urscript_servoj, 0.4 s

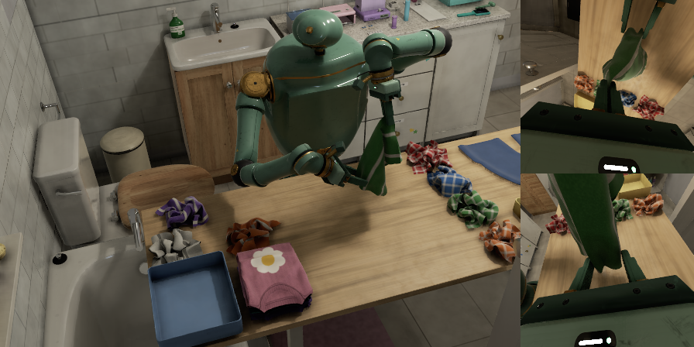R joints 62 23 -31 98 118 -97 -11, 542 -28 190, 4 85 -53, 100 0 7, 50. L joints 139 16 -92 84 146 -123 21, 533 62 372, 34 9 -94, -94 0 -34, 3. Torso joints 236. Base. Camera 1736 -585 1243, -77 16 -62, 26 96 -7
servoj([1.0897, 0.3957, -0.5488, 1.7095, 2.0535, -1.7001, -0.1889]) # right
rq_move(138) # right
servoj([2.4202, 0.2798, -1.6008, 1.4667, 2.5406, -2.1387, 0.3592]) # left
rq_move(248) # left
set_torso([0.236])
set_base([0.000, 0.000, 0.0000])

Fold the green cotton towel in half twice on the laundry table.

servoj([1.0780, 0.3936, -0.5283, 1.7074, 2.0630, -1.7122, -0.1922]) # right
servoj([2.4194, 0.2789, -1.6010, 1.4667, 2.5404, -2.1385, 0.3592]) # left
rq_move(246) # left
set_base([0.000, 0.000, 0.0001])
